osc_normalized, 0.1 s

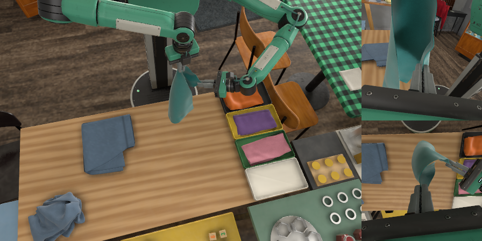R 498 -19 511, 0 0 -100, -13 99 0, 2. L 485 82 347, -44 -85 -30, -89 46 1, 2. Base. Camera 1044 -190 1293, -39 13 -91, 25 97 3

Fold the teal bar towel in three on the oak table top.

[-0.003, -0.010, -0.007, -0.001, 0.001, -0.088, 0.95, 0.002, 0.011, 0.012, 0.023, -0.022, 0.036, 0.94, 0.000, 0.000, 0.000]
